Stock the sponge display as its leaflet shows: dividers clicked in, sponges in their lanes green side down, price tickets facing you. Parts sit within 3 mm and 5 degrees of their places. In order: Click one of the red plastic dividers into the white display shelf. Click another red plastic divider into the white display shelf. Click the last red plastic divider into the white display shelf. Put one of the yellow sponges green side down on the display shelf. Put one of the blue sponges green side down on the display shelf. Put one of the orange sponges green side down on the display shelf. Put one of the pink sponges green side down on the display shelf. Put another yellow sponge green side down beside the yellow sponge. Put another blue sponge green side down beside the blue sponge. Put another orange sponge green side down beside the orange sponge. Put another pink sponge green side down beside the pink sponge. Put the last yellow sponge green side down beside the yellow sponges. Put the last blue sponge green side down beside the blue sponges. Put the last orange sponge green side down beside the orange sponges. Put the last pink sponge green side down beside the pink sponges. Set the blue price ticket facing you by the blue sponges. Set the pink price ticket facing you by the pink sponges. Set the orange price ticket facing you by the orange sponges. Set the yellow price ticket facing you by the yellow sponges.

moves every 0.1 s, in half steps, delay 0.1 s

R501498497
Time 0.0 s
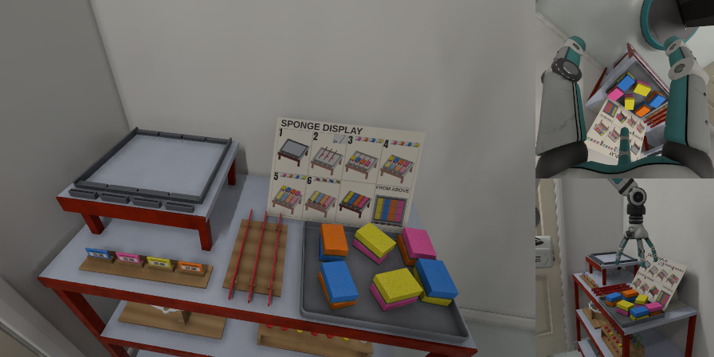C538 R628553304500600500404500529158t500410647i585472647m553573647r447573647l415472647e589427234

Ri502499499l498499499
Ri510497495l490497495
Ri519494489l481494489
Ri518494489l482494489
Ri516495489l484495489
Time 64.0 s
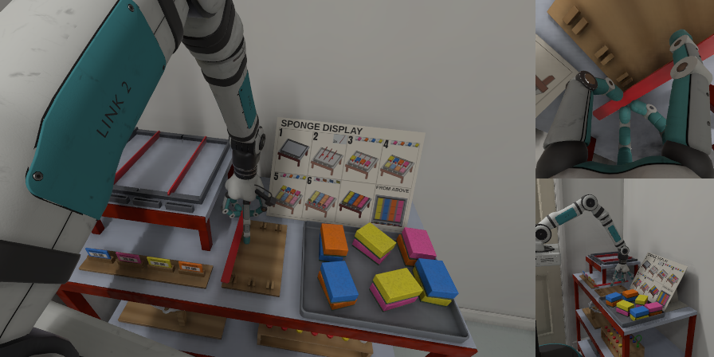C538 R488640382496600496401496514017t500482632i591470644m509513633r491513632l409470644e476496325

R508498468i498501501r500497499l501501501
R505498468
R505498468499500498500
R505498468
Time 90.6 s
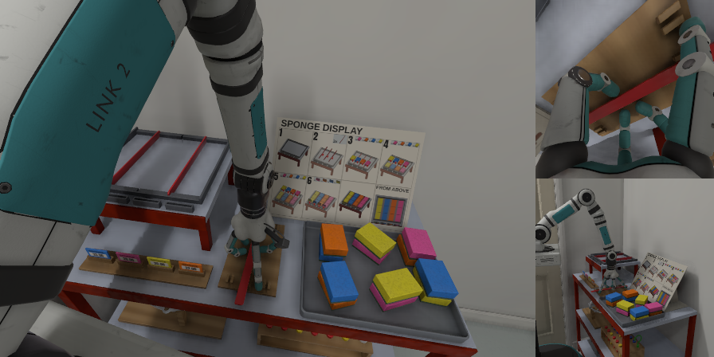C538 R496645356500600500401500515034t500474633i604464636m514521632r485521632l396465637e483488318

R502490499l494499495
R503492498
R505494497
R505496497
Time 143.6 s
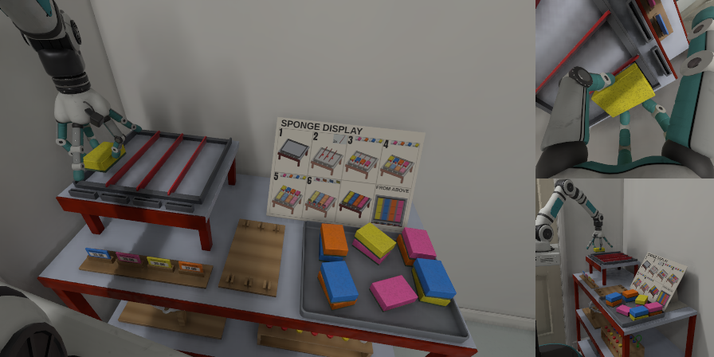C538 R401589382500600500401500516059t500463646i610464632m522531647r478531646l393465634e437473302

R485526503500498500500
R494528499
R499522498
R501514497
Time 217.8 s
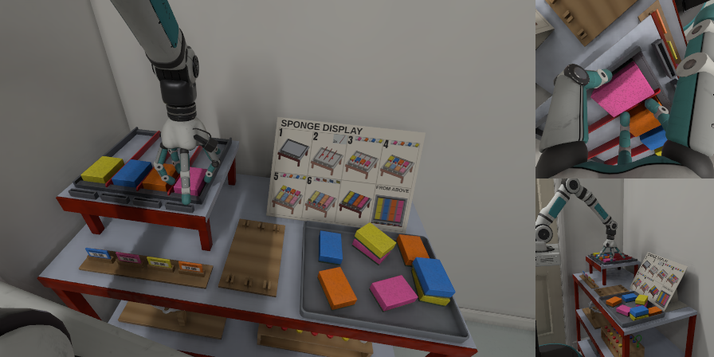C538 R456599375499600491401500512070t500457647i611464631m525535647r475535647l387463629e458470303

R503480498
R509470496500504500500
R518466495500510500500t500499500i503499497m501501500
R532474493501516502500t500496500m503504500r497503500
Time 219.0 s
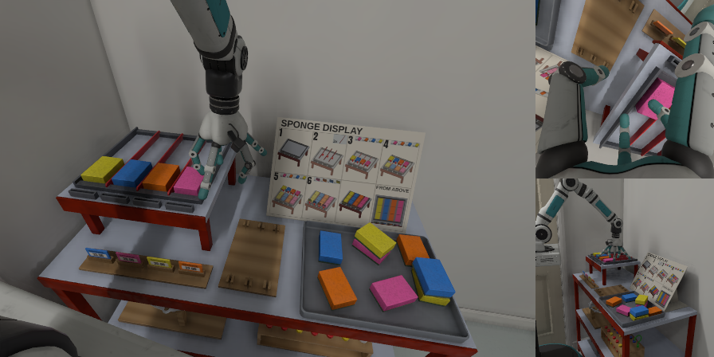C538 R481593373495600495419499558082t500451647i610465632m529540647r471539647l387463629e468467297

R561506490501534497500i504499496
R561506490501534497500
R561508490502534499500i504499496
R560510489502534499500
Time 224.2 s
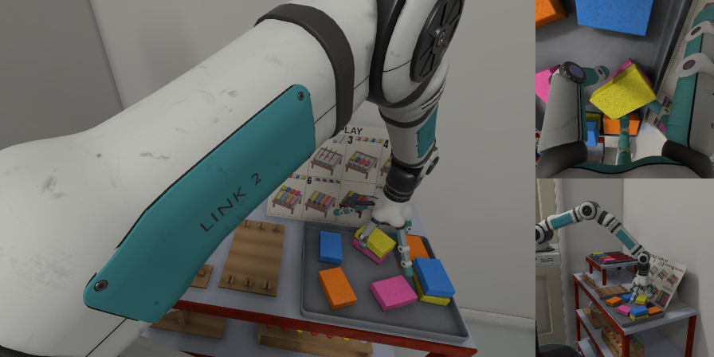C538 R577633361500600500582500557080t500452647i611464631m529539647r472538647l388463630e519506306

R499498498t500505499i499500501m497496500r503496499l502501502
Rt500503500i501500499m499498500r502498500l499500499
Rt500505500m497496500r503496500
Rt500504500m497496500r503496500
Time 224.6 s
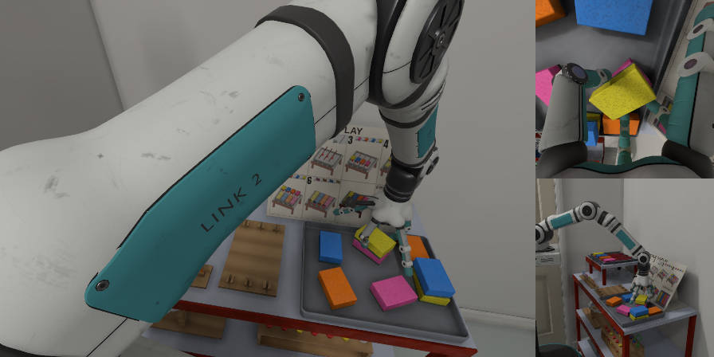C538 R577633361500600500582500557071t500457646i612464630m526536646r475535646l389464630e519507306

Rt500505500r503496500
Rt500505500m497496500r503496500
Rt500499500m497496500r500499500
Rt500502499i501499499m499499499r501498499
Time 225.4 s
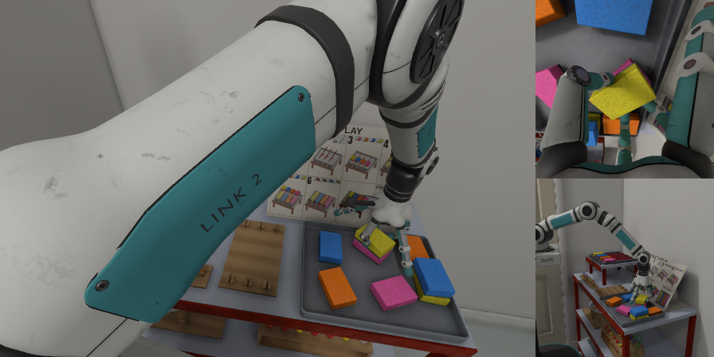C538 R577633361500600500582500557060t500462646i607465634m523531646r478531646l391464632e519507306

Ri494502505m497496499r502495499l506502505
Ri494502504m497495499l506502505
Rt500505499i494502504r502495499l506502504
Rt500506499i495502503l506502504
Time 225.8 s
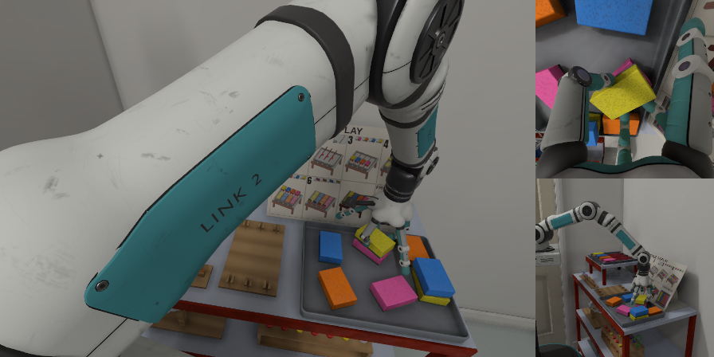C538 R577633361500600500582500557057t500463646i599467640m522530646r478529646l398467638e519507306

R499496498i494502503r503496499l506502504
R499494498t500506498i494502503r503496499l507502504
R499490498t500506498i494502503m497496499r503495499l507502504
R499484498i495502503l506502503
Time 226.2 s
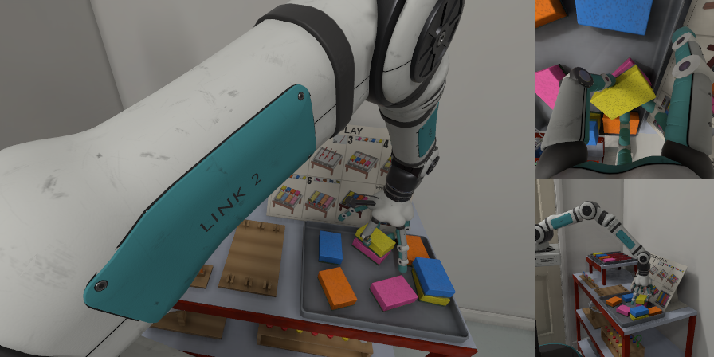C538 R577632361500600500582500557055t500465646i594469643m521529646r479529646l404469642e519506306

R498476497l506502503
R496468498
R494460499500498500500
R485456503500494500500t500504499i501500499r502497499l499500500
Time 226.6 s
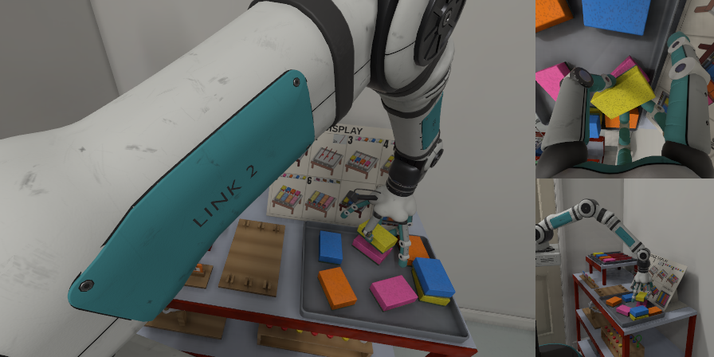C538 R577626361500600500582500558053t500466646i590471645m520528646r479527646l411471645e517502305

R470454506500486500500t500503499i503499498m499498499l496499498
R453456510500478500500t500502500i506498497m499499500r501498500l494498497
R443460512500472500500t500501500i508497496m500499500r501499500l493498496
R435464515500470500500i509497495m501500500l492497495
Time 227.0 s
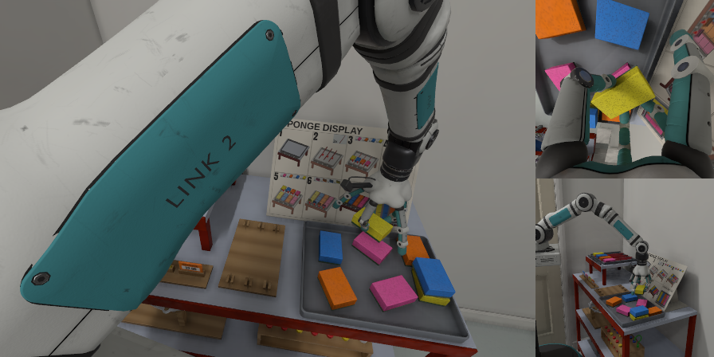C538 R570618362500600500574500567053t500466646i594470643m520528646r479527646l407470643e513496304

R431466515498468501500t500501500i508497495r501500500l491497495
R427466518498466501500t500499500i507498495l492497495
R427466518500466500500i506498495r499500500l494498495
R428464515500466500500t500501500i505498496m499500500r500499500l494498495
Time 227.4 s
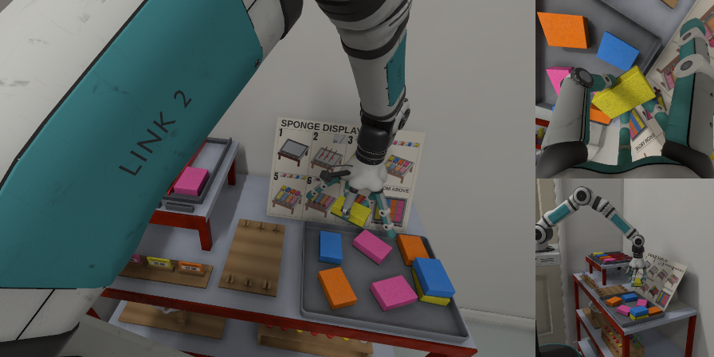C538 R555611366500600500556500583054t500465646i603467637m521528646r480528647l396466637e504487304

R428464515501466502500t500501500i505499496l494498494
R428464515499466503500i504499497l493498494
R428464515498466501500
R427464518500464500500
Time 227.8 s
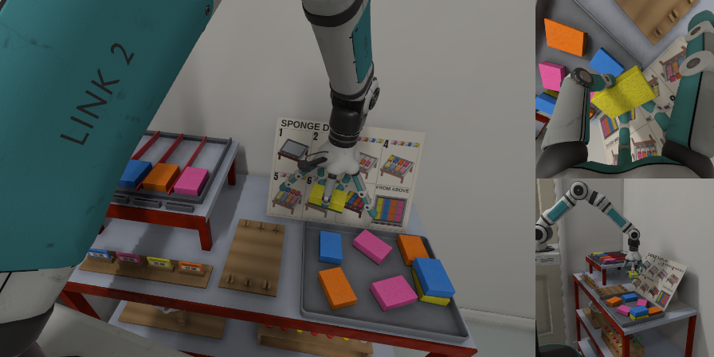C538 R538603370500600500530500596054t500465646i608465633m521529646r479528647l393465635e493478303

R427466518501464502500i501499499l496499496
R427468518501466502500
R427470518500468500500i501500499
R426472519500468500500i501500499
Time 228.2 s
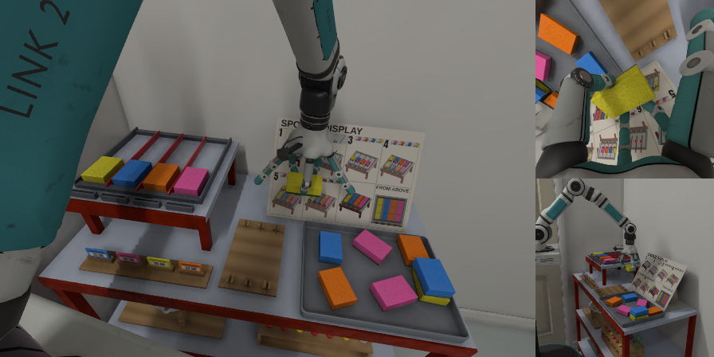C538 R522596375501600500504500600054t500465646i609464632m521529646r479528647l393465635e484473301

R425476517498468501500
R424478515498468501500
R422482517501468502500
R423484518501470502500
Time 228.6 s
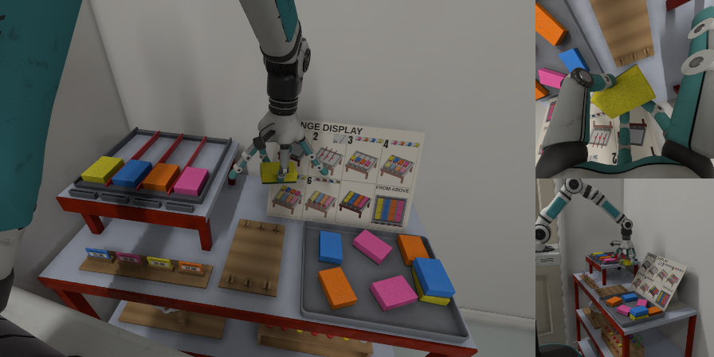C538 R507592378500600500483500599054t500465646i610464632m521529646r479528647l393465635e479471300

R422486517501470502500
R420490518500470500500
R420492518500472500500
R423494518501474502500
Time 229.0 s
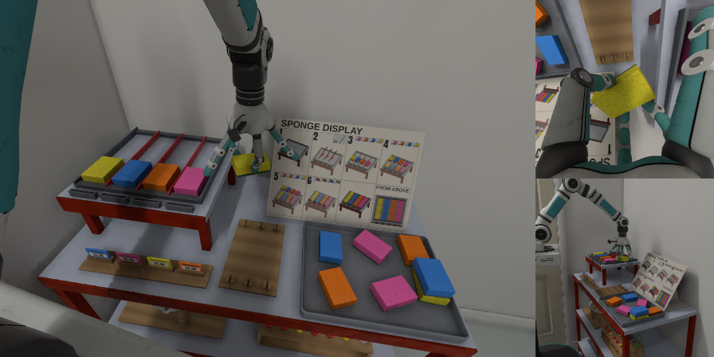C538 R488590383501600500459500591054t500465646i610464632m521529646r479528647l393465635e470469301

R423496518499474503500
R422498517498474501500
R421498515500474500500
R422496517501472502500
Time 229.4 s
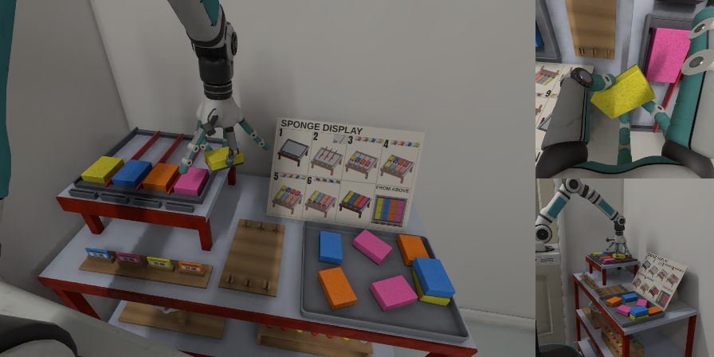C538 R471590387501600499442501581054t500465646i610464632m521529646r479528647l393465635e463470303

R422496517501474502500
R423498518501474502500
R423500518501474502500
R423498518501474502500
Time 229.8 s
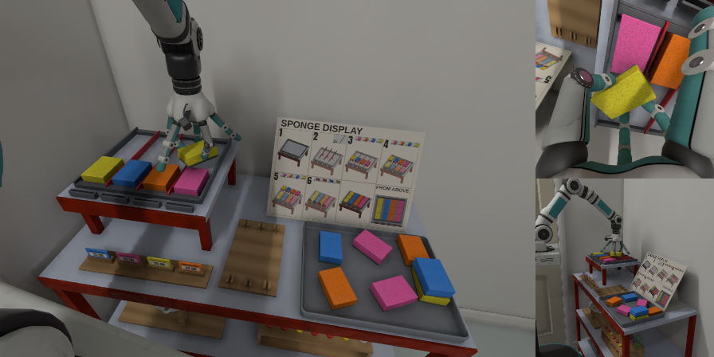C538 R454589392500600500427500568054t500465646i610464632m521529646r479528647l393465635e457472305

R422498517500474500500
R422496517500474500500
R421496519501472502500r501500500
R422498517501472502500
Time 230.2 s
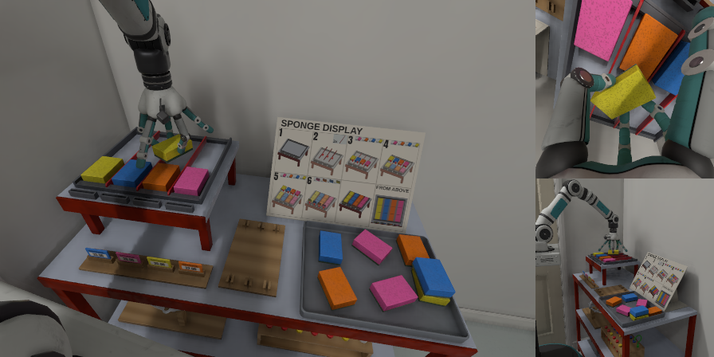C538 R436589396500600500415500552054t500465646i610464632m521529646r480528647l393465635e450475309

R422496517501474502500
R422496517500476500500
R425496517500476500500
R431498515501476502500i501500500
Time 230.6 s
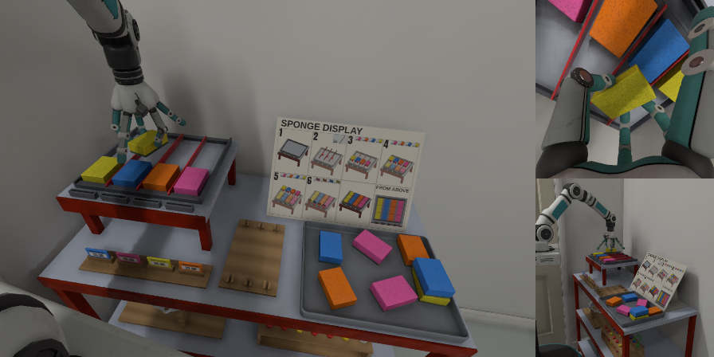C538 R421589399501600500407501537054t500465646i610464632m521529646r480528647l393465635e445478311

R437498514501478502500
R443496512501480502500
R449498510500482500500
R457500507500484500500
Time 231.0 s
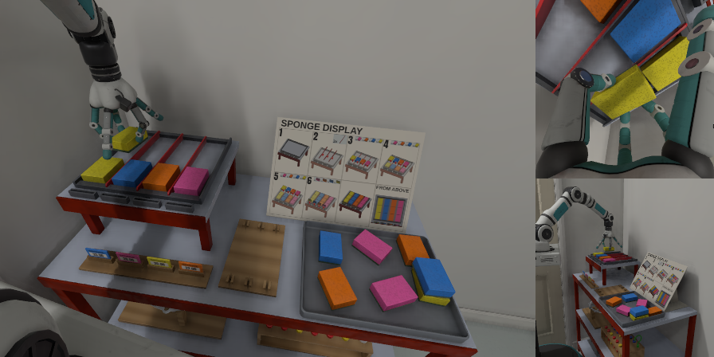C538 R406589403500600500402500520054t500465646i611464631m521529646r480528647l393465635e437484315

R463506506501488502500i500500499
R476512504501492502500
R488518501i500500499
R497516499i501500500
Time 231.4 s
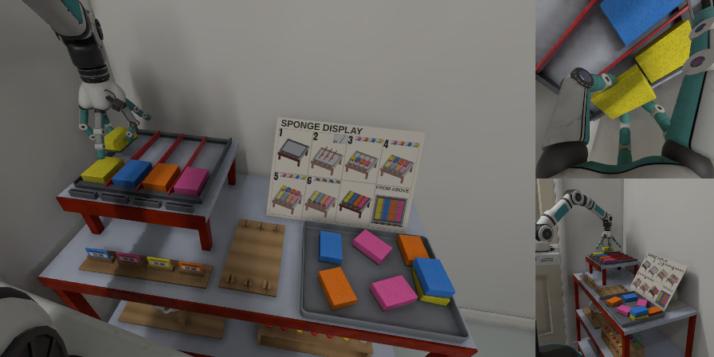C538 R401591405500600500401500514054t500465646i610464631m521529646r480528647l393465635e434487317

R501510497
R502504496
Ri499500501
hold
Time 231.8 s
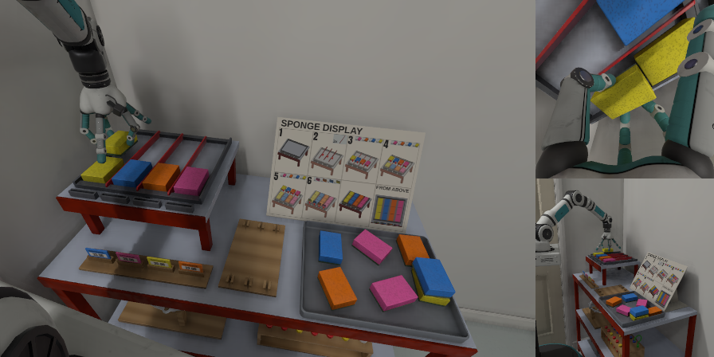C538 R400594404500600500401500514054t500465646i611464631m521529646r480528647l393465635e434489317

R502498499i500499499
hold
Ri501500499
hold
hold
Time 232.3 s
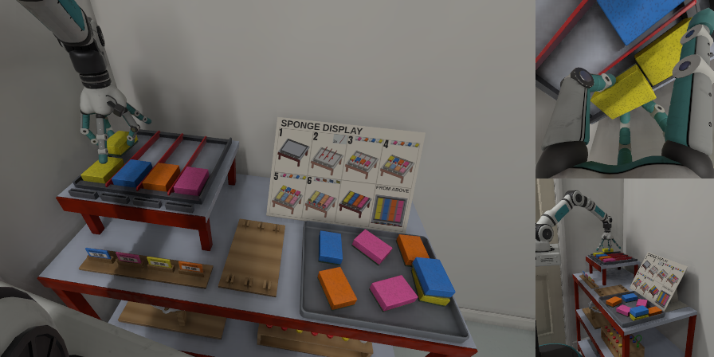C538 R400594405500600500401500514054t500465646i609465633m521529646r480528647l393465635e434489318

hold
R504496495
hold
hold
hold
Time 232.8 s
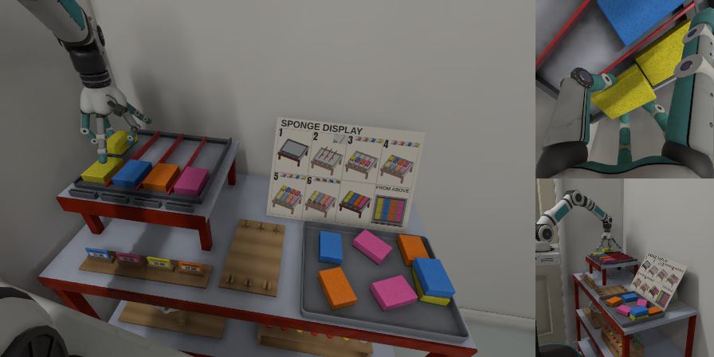C538 R401594404500600500401500514054t500465646i609465633m521529646r480528647l393465635e434488317

R501498497500498500500
hold
R501500497
R502504499
R502508499
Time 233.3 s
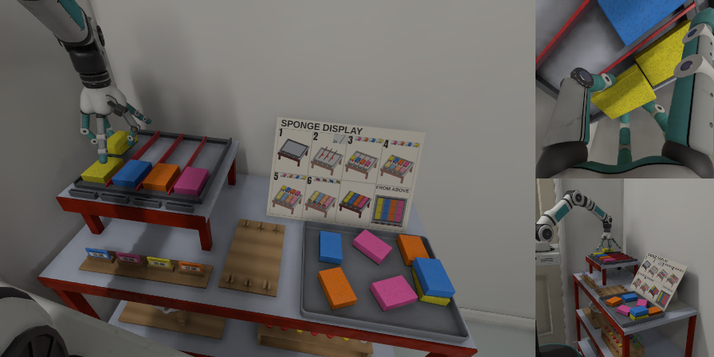C538 R400594404500600500401500513054t500465646i609465633m521529646r480528647l393465635e434488317

R502510496
R502512496
R502514496
R501514497
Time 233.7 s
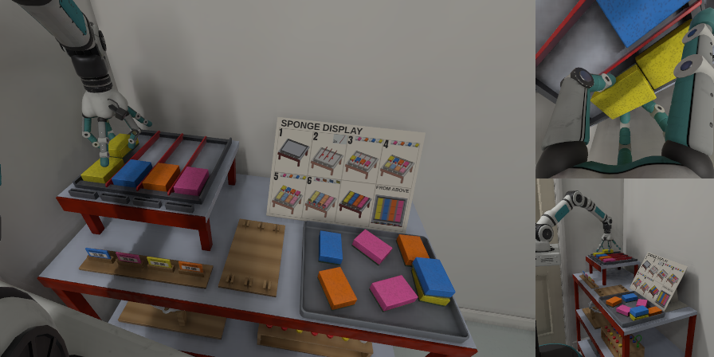C538 R401597404500600500401500513054t500465646i609465633m521529646r480528647l393465635e434490318

R501512497
R501506497
R502502496
R502500496
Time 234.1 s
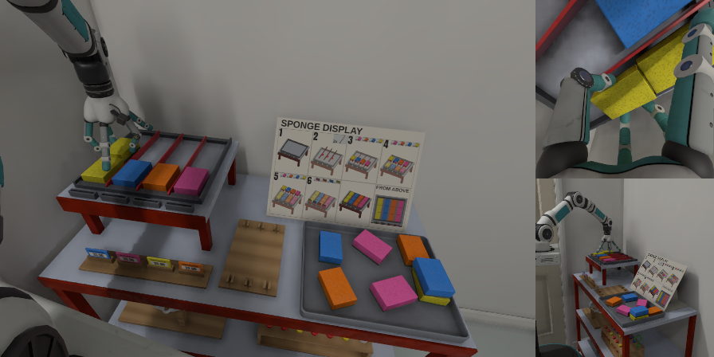C538 R400600404500600500401500513054t500465646i609465633m521529646r480528647l393465635e433491319

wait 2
Rt500499500i503499497m501500500r499500500l495498496
Rt500496500i504499496m502503500r497503500l495498495
Rt500493500m504505500r495506500l494498495
Rt500493500m504506500r495506500l496499496
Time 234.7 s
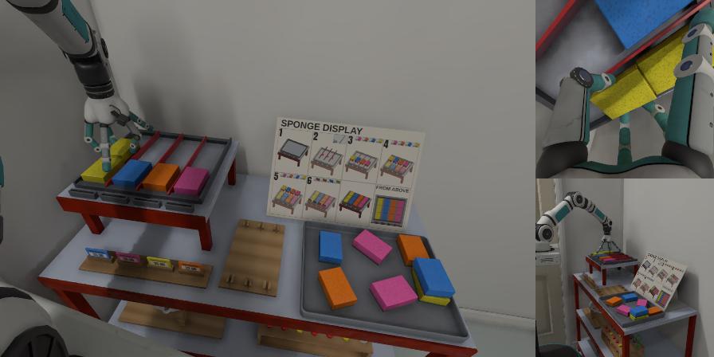C538 R401600404500600500401500513056t500464646i609465632m521529646r479529647l392465634e433491319

Ri504498496r497505500l497499498
Rr498503500l496499496
hold
hold
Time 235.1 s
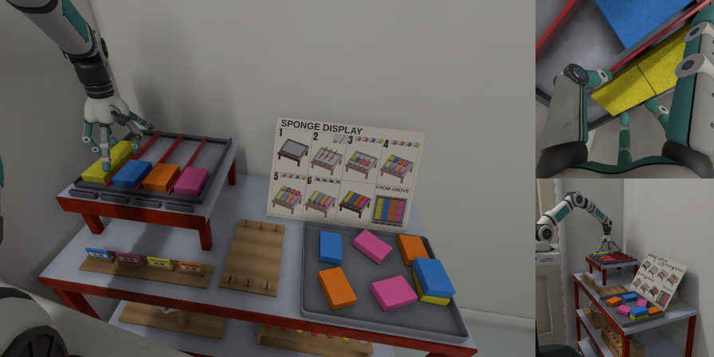C538 R401600404500600500401500513069t500457647i611464631m525535646r475535647l390464632e433491319

Rl499500499
hold
Ri501500499
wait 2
R501488497
R503478498
R511468495
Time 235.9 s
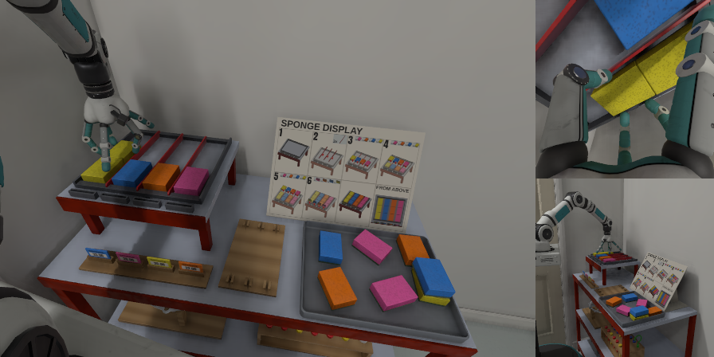C538 R400598404500600500401500513070t500457647i611464631m525535646r474535647l387464629e434490318

R522466490t500498500m501502500r499501500
R544474483500498500500t500495500m503504500r497503500
R565486475
R584494470
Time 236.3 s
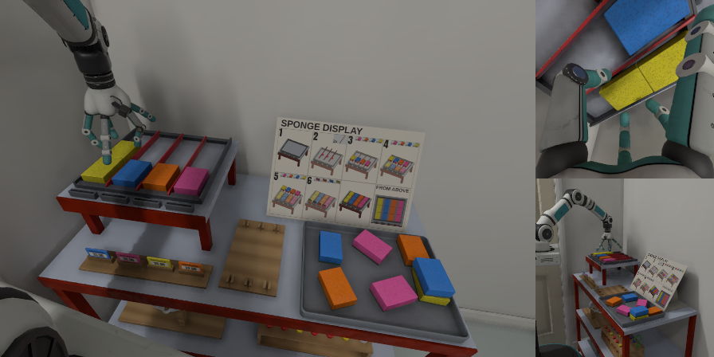C538 R407593402500600500401500512076t500454647i611464631m527537646r473537647l387464629e438484315

R589498467
R590498466r500501500
R590496466
R593496466
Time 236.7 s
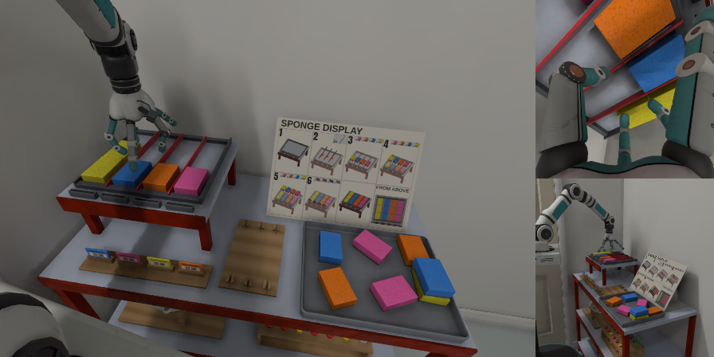C538 R426593396500600500401500512079t500452647i611464631m528539646r472538647l387464629e447476309

R593498466
R592498465
R590498466
R592498465
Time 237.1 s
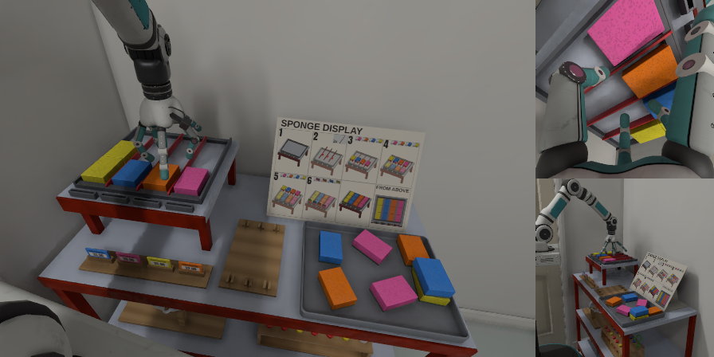C538 R443593390499600500401499512080t500452647i611464631m528539646r472539647l387464629e453472306

R593498466
R594498463
R594498463
R592498465
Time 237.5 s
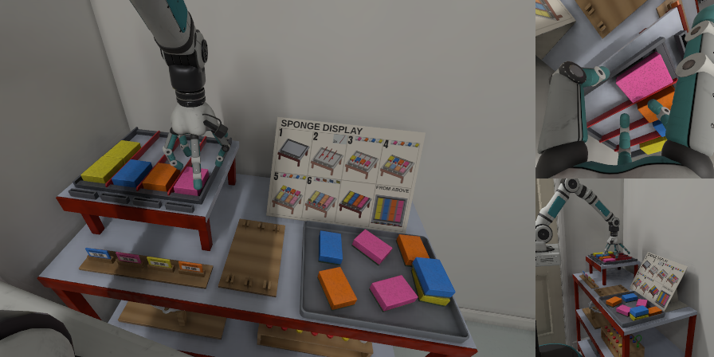C538 R465593382499600500401499512080t500452647i611464631m528539646r472539647l387464629e463468300

R590500466500498500500
R590502466
R590506466
R592508465
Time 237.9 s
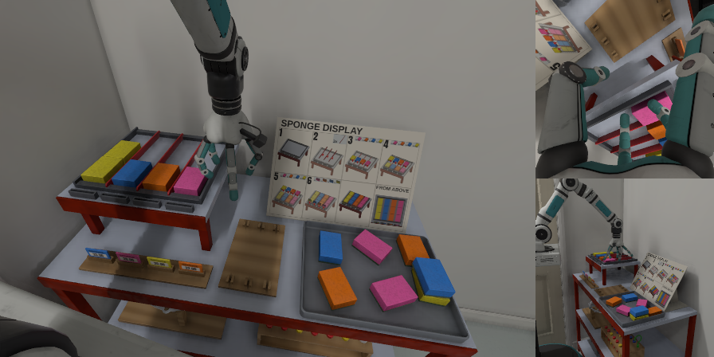C538 R482593376499600500401499511080t500452647i611464631m528539646r472539647l387464629e468467297

R592508465
R590510466
R589514467
R590516468
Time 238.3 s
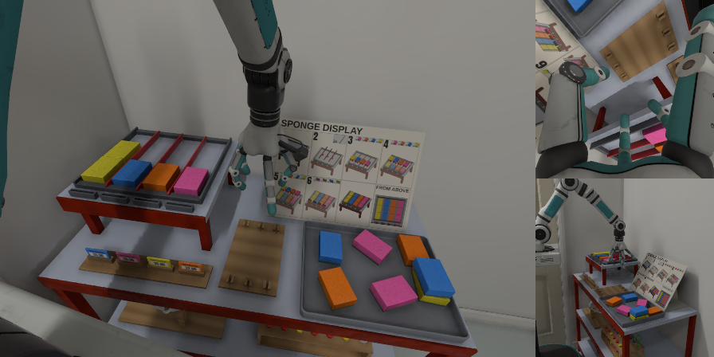C538 R504596368499600500401499511080t500452647i611464631m528539646r472539647l387464629e478467295

R591518467
R590518466
R590520466
R589520467
